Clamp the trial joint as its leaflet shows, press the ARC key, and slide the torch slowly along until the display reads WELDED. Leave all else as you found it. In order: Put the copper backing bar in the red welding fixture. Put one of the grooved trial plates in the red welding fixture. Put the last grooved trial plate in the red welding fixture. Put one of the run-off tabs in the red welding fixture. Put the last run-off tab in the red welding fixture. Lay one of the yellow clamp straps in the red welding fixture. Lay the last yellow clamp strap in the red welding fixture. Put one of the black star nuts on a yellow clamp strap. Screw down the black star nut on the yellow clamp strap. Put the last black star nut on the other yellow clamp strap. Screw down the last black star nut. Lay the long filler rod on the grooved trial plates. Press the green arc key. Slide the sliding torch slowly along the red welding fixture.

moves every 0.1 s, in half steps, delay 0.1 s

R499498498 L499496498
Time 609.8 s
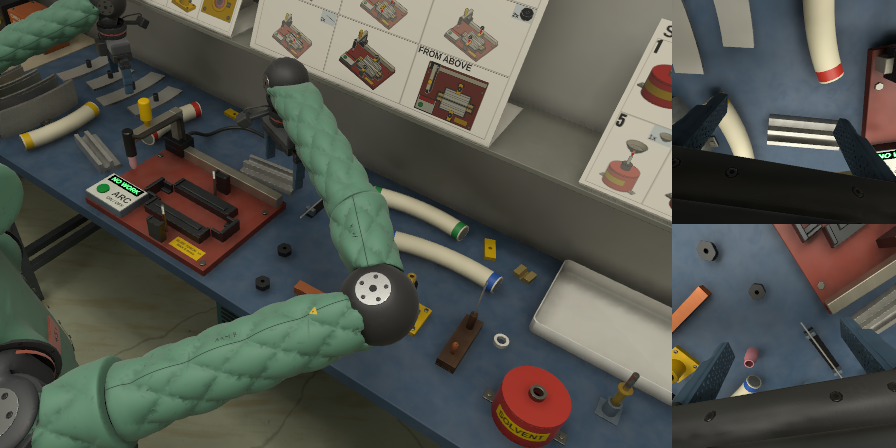C543 R486702500500600500446500584110e525666381 L373713598500600500554500416110e264712568

B500500505
B500500518
R499496498 B500500535
B500500549
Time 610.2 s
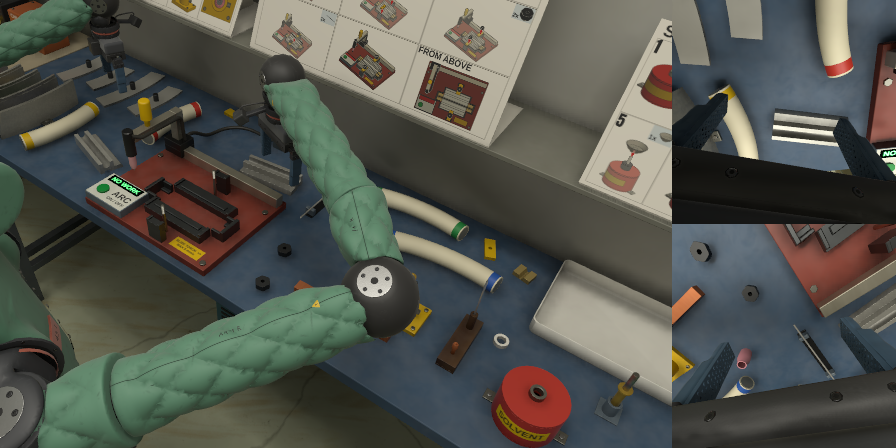C543 R480702507500600500442500581110e525666391 L362712599500600500558500419110e254712563

B500500560
B500500567
B500500569
B500500564
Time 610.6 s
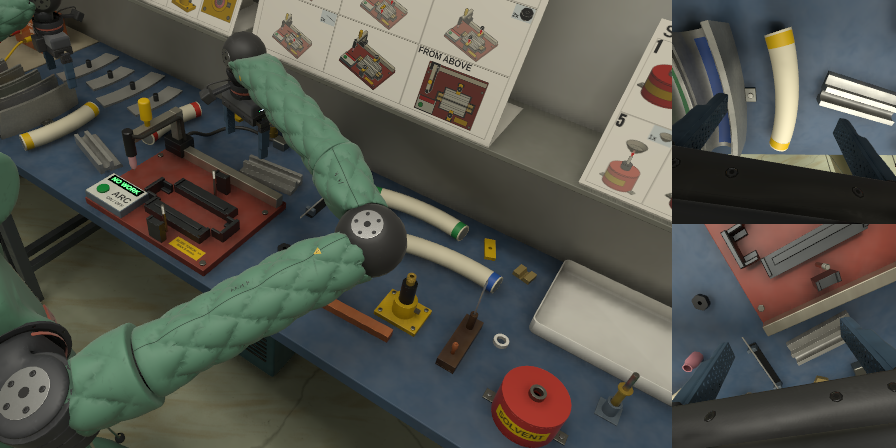C543 R457702528500600500428500569110e523666422 L324713597500600500572500430110e225712542

B500500553
B500500539
B500500521
hold
